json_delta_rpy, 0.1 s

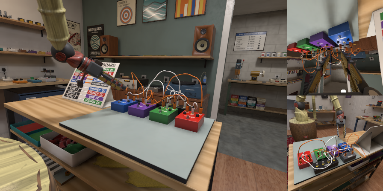R 642 296 152, 79 -33 -51, 38 92 0, 43. Camera 120 -207 253, 81 55 -20, 57 -82 4

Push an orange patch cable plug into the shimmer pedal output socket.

{"arm": {"position": {"x": -8.9, "y": -16.8, "z": 3.5}, "rotation": {"roll": 0.2, "pitch": 0.7, "yaw": 0.0}, "grip": 0.59}}
